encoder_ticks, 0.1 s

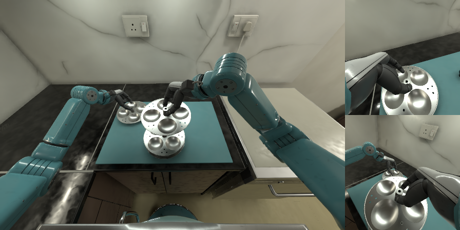R joints 62 21 -44 121 54 -88 62, 435 21 221, -18 46 -87, 93 37 0, 7, tips 15 30 124, 16 60 125, 7 45 63. L joints 42 31 -19 88 47 -66 34, 617 236 73, 7 -50 -87, -99 -14 0, 25, tips 15 -19 124, 16 -74 125, 7 -43 74. Torso joints 305. Base. Head 0 48. Camera 148 0 509, 67 0 -74, 0 -100 0
2757,2282,1544,3426,2666,1048,2757,7,15,30,124,16,60,125,7,45,63,2523,2401,1831,3046,2578,1298,2438,25,15,-19,124,16,-74,125,7,-43,74,305,0,0,2048,2048,2594

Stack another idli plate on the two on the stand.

2757,2266,1527,3446,2641,1034,2790,0,17,43,120,17,47,120,7,44,63,2523,2402,1831,3046,2578,1298,2438,25,15,-19,124,16,-74,125,7,-44,74,305,0,0,2048,2048,2594
